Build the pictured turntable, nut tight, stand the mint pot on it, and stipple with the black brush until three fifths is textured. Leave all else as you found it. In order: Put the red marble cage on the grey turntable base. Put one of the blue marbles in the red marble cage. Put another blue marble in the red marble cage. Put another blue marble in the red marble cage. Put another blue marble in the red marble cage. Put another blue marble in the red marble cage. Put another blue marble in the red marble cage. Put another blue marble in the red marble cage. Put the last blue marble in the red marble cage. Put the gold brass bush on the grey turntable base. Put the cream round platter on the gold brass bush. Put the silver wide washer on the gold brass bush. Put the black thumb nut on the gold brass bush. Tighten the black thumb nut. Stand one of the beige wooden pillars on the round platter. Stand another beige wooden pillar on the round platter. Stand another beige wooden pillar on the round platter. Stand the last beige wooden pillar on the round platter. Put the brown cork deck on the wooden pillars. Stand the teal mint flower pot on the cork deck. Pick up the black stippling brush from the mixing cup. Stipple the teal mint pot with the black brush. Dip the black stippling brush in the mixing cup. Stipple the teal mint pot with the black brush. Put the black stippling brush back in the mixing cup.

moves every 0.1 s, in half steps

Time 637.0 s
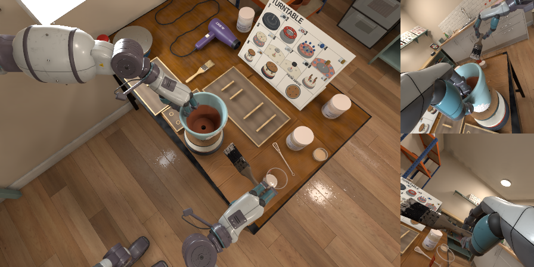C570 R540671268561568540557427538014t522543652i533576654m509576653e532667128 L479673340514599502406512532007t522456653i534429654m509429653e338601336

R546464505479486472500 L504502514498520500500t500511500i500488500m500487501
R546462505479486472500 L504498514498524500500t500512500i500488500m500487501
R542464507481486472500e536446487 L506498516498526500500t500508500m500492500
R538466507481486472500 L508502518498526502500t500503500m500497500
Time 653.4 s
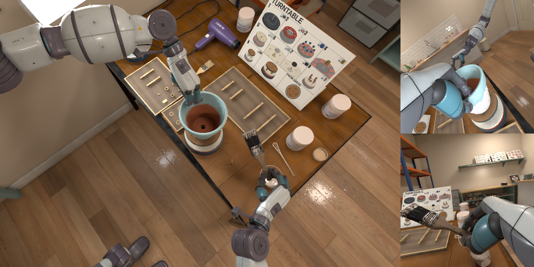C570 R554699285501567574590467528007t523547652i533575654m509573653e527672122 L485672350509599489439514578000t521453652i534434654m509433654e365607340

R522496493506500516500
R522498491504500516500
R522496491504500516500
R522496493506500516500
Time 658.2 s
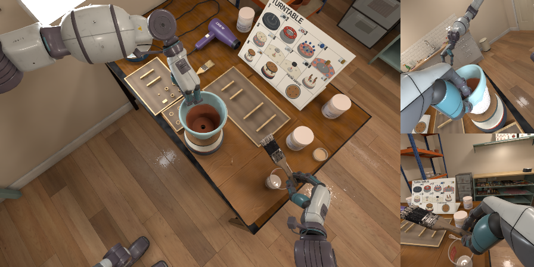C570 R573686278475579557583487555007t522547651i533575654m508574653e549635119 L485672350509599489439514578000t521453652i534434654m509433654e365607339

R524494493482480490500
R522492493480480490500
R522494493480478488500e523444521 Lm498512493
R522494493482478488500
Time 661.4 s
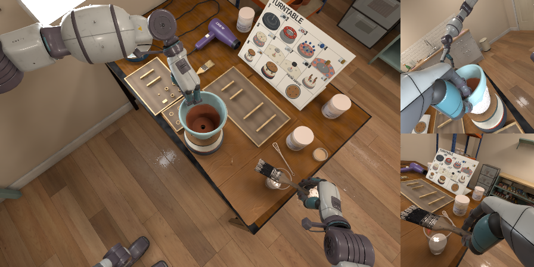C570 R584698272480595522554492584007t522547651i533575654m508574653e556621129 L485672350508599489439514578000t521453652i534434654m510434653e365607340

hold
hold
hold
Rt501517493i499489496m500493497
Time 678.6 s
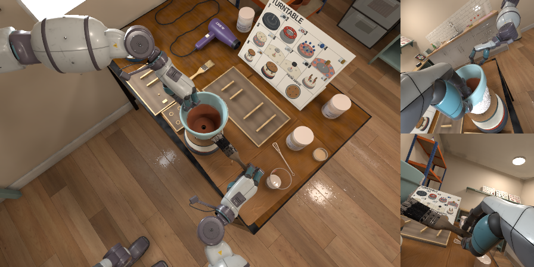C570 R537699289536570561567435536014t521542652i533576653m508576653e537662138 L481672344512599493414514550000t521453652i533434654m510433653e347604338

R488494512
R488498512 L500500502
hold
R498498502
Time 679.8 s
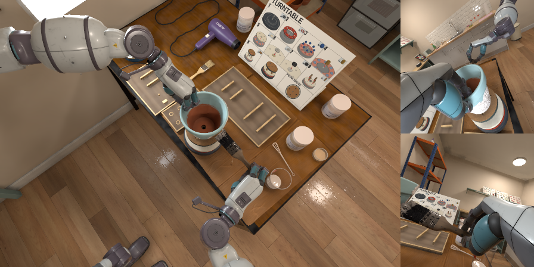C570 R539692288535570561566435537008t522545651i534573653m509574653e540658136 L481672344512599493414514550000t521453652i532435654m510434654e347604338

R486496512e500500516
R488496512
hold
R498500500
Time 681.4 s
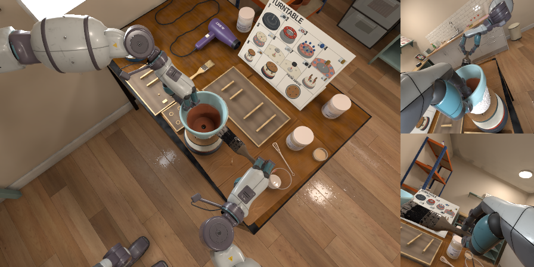C570 R540675288542573554558433545008t522545651i534573653m509574653e546648139 L481672345512599493414514550000t521453652i532435654m510434654e347604338

R506500492
R518502484
R522504479e505488474 Lt503473489i498510496m498513492
R518502484
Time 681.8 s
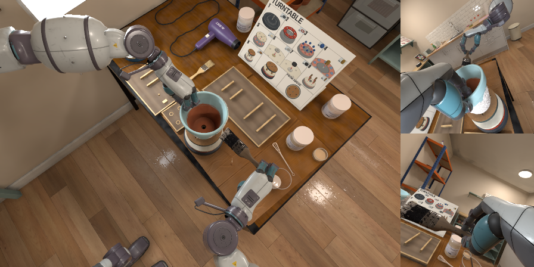C570 R543675285542573554558433546008t522545651i534573653m509574653e546647136 L481672344512599493414514550000t521453652i532434654m510434654e347604338

R510502492
R502500498 Lt501479492i499507497m497510494
Lt501482493i500506498m497509495
hold
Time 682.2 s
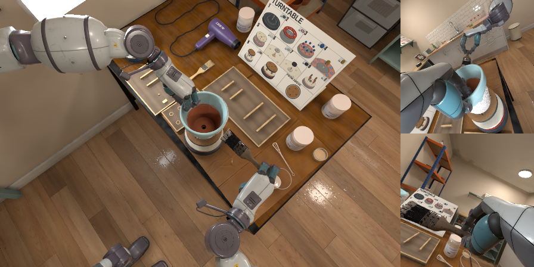C570 R544675285542573555558433546008t522545651i534573653m509574653e547647134 L481672345512599493414514550000t520453652i532434654m509433654e347604338

Lt502479492i499508497m499512493
R504500498t503522492i498489496 Lt503475490i498511496m499515492
R508500494t503523492i498488496m499488496 Lt503473489
R514498486 Lt501479492i498508497m498511494
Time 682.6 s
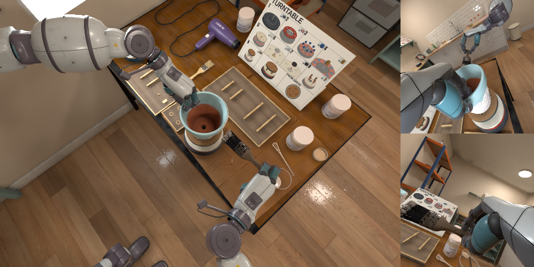C570 R545675284542573554558433546008t522545652i534573654m509574653e547646134 L481672345512599493414514550000t521453652i533434654m511433653e347604338

R519496478500500498500 Lt501480492m497510494
R527490477496498492500 L500500498502500500500t501482493i499506497
R534478483490494482500e515464478
R538468491485490476500 Lt502480492i499507497m499511494
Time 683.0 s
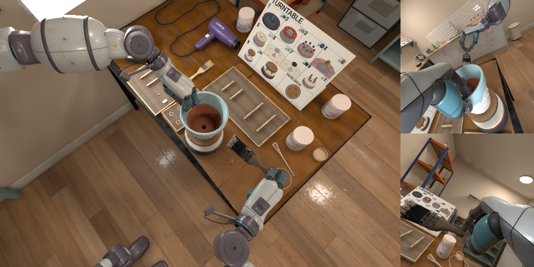C570 R550673280545572553553431549008t522545652i534573654m509573654e548643129 L481672344512599493414514550000t521453652i533434654m509433653e347604338

R536462495485490472500 Lt502482494
R532462495483490472500 Lt502482493
R528460493483490472500e516456488 Lm498510495
R528462493483490472500 L500500500
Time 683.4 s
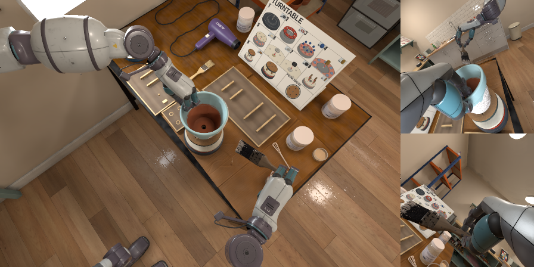C570 R557665279555568548535428560008t522545652i534573654m509573654e551634126 L481672344512599493414514550000t521453652i533434654m510434653e347604338

R526466495483490470500
R524468499483488470500 Lt501480492m498511494
R520470502483488472500e510462494 Lt502477491i498509497m498512493
R520470502483490472500 Lt502480492i499507497m498511494
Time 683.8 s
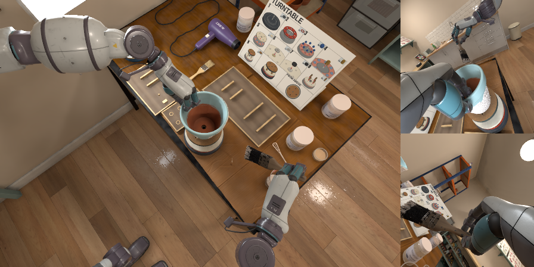C570 R563658278566560545513432572008t522545652i534573654m509573654e554627124 L481672344512599493414514550000t521453652i533434654m509433653e347604338

R516470502483490472500 Lt502477491i498509497m498513493
R512472502483490472500t503524491m499488494 Lt503475489i498510496m499514492
R510472504483490472500 Lt503473489i498511496m499515492
R508476504483488472500e508466500
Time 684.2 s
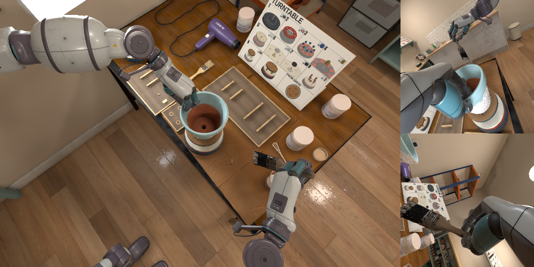C570 R565652279574552543497439579008t522545652i534573654m509573653e555621124 L481672344512599493414514550000t521452652i533434654m510434653e347604338

R508478504483488472500 Lt502476490i498510496m497512493
R506482504483490472500 Lt501482493i499506497m498510494
R504486504483490472500 Lt502479492i498508497m498512494
R502490506483490472500 Lt503476490i498509496m499514492
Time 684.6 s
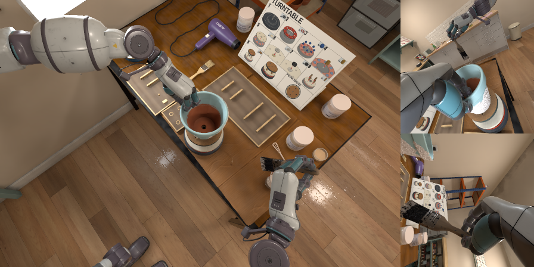C570 R567648280581540543478453585008t522545652i534573654m509573653e556615124 L481672344512599493414514550000t521453652i533434654m509433653e347604338

R502490506483490472500 Lt503473489i498511496m499515492
R500494506483488472500e504474504
R500494506483488470500 Lm498514492
R498498504483490470500 Lt502476490i498509496m497512493
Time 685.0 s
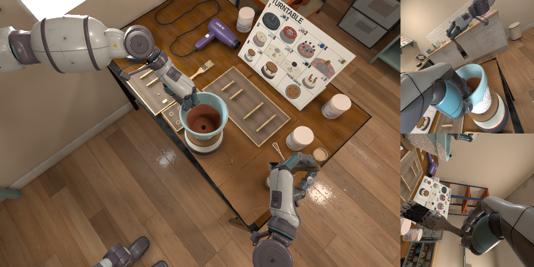C570 R567646281584528545463469588008t522545652i534573654m509573653e557611124 L481672345512599493414514550000t521453652i533435654m511433653e347604338

R496502504483490472500 Lt502477491i498508497
R496502504483490472500 Lt502482493i499506498m497510495
R496506504483490472500e504476508
R496520504483490474500
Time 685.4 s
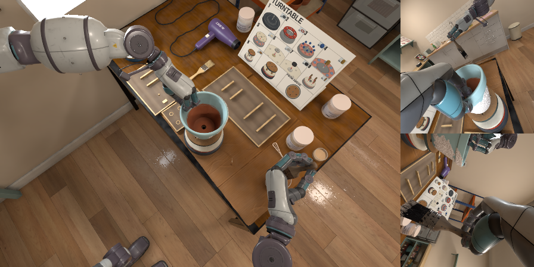C570 R566646282586518548454485587008t522545652i534573654m509573653e558607125 L481672344512599493414514550000t521453652i533434655m510433653e347604338

R496536504488492480500
R496552500492496488500
R498554500
R500546500
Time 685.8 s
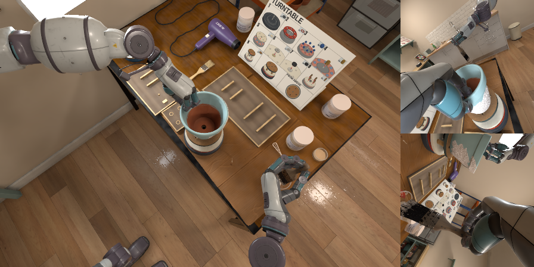C570 R566655282586512550450496586008t522545652i534573654m509573653e558610127 L481672344512599493414514550000t521453652i533434655m510433654e347604338

R500538500e498518506
R500526500
R500518500
R500512500
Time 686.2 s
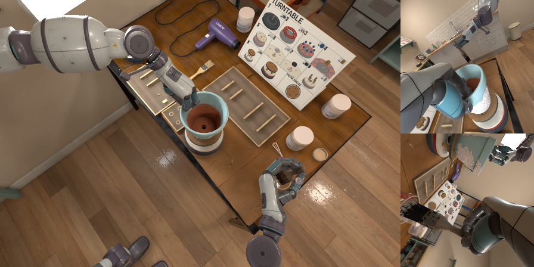C570 R566661282586513550450495586008t522545652i534573654m509573653e557613128 L481672345512599493414514550000t521453652i533434655m510433654e347604338

hold
hold
hold
R500506500500500498500
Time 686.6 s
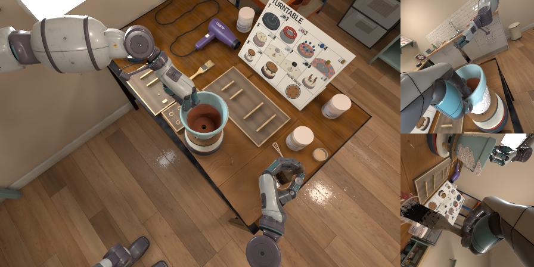C570 R566661282586513550450495586008t522545652i534573654m509573653e557614128 L481672344512599493414514550000t521453652i533434655m510433654e347604338

R500512500
R500522500500500498500
R500526500502500496500 Lt502480493i498508497m498511494
R500536500 Lt502482493
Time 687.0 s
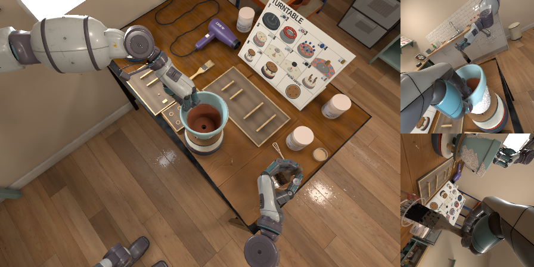C570 R566666282586510550450496586008t522545652i534573654m509573653e557617128 L481672344512599493414514550000t521453652i533434654m509433654e347604338

R500540500502498496500e494524506
R500546500 Lt502480493
R500546500 Lt503477491i499509496m499513493
R500546500 Lt503474489i498511495m499514492
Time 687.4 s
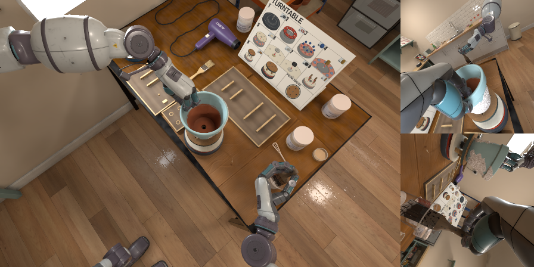C570 R566675282586509551449496586008t522545652i534573654m509573653e555622129 L481672344512599493414514550000t521453652i533434654m509433653e347604338

R500540500e496520510 Lt503473489
R500534500 Lt502479492i498508497m498511494
R500526500 Lt501482493i499506498m497509495
R498518500 Lt502480492i499507497m497510494
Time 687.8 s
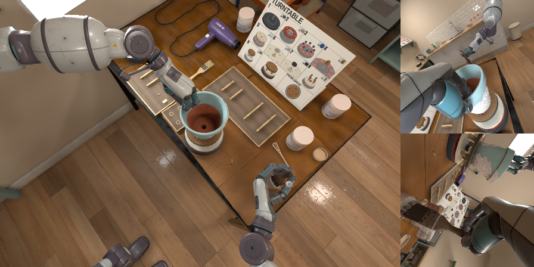C570 R566681282585509551449496586008t522545652i534573654m509573653e555626131 L481672345512599493414514550000t521453652i533434654m509434653e347604338

R498514498 Lt502482493i499507497
Lt503479492i498508497m499512494
Lt503476490i498510496m499514492
Lt503473489i498511496m499515492
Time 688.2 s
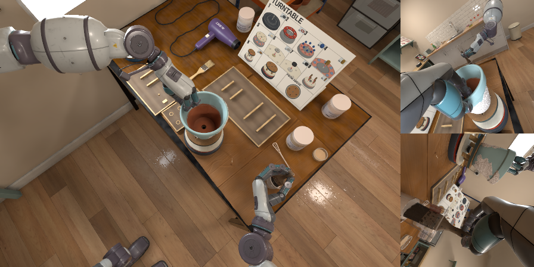C570 R566683282585509551449496586008t522545652i534573654m509573653e554627131 L481672344512599493414514550000t521453652i533434654m508433653e347604338

hold
hold
hold
hold
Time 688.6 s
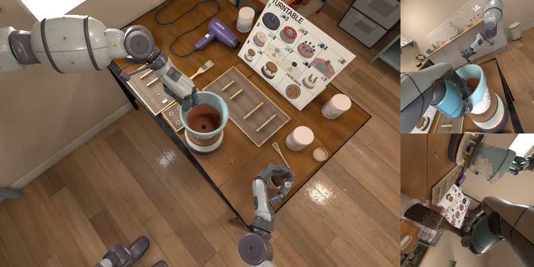C570 R566682282585509551449496586008t522545652i534573654m509573653e554627131 L481672344512599493414514550000t521453652i533434654m509433654e347604338

hold
hold
hold
hold
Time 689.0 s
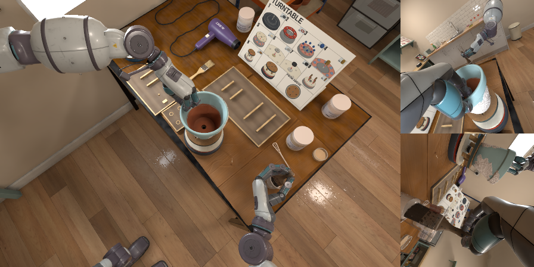C570 R566682282585509551449496586008t522545652i534573654m509573653e554627131 L481672344512599493414514550000t521453652i533434654m509433654e347604338

hold
Lt503475489m499514492
Lt502481493i498508497m499511494
Lt501482493i498507497
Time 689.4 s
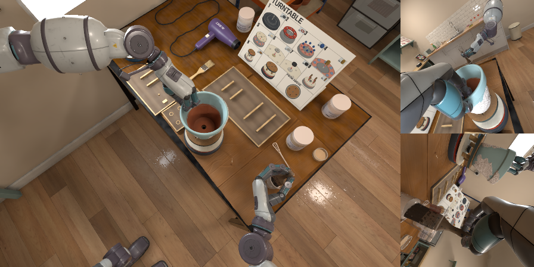C570 R566682282585509551449496586008t522545652i534573654m509573653e554627131 L481672345512599493414514550000t521453652i533434654m510433653e347604338

Lt501484494m498509495
R500494500 Lt501492498i500503499m500504498
R502488502 Lt501500500i501500500m501500500
R502476502 Lt501501500i501499500m501499500
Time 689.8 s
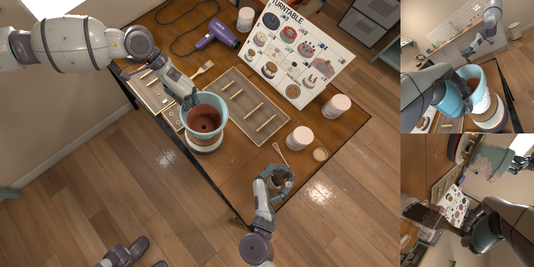C570 R566681282586509551449496586008t522545652i534573654m509573653e555626131 L481672345512599493414514550001t522454653i534433655m510433654e347604338

R500468500 Lt500499500i500501500m500499500
R498456500e506474496 Lt500499500i499500500
R498450502500502500500 L500498500t500500499i499499500m500499500
R500442502 L502498504500506500500t500504499i500495500m500495500
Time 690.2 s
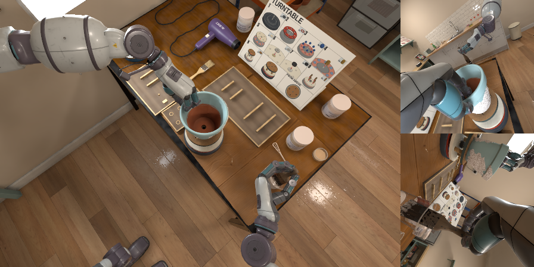C570 R566672283586509551450496586008t522545652i534573654m509573653e556622130 L481672345512599493414514550003t522455653i533432655m510432654e347604338

R500440500e508466492 L504500508500512500500t500509499i501485500m500490500
R502436500 L506500512500520500500t500515500i500484499m500488500
R500438500 L508500514500524500500t500513501i500487500m499488501
R500438500500500502500e506464492 L510502516500528500500t500506501i500495500
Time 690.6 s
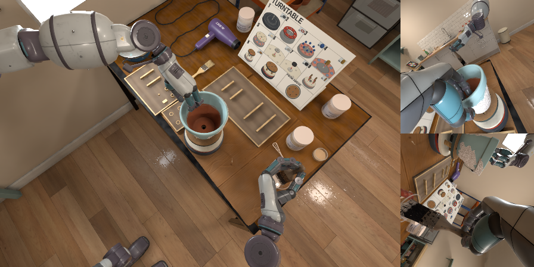C570 R566661282586509550450496586008t522545652i534573654m509573653e557615128 L482672347511599492421514560029t522468652i533417654m510420654e352605339

R502436498502502504500 L512502516500528502500
R506440498506504510500 L512502516500530502500
R506446500510506518500e502480492 L512502516500530502500
R508458500515508524500 L514502514500532500500
